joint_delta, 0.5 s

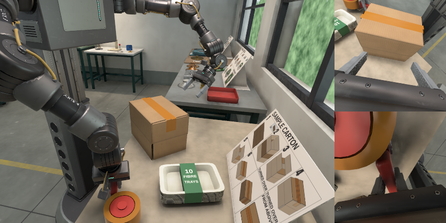R joints 65 29 -121 72 -42 9 4, 439 -255 43, -21 24 -95, -76 -65 0, 22. L joints 88 32 -144 66 -16 66 -154, 508 279 240, -41 -64 -64, -84 54 0, 109. Torso joints 925. Base. Camera 826 -606 589, -41 79 -45, 88 47 2

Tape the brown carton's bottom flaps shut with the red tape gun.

R466473496431520515478539 B500500500
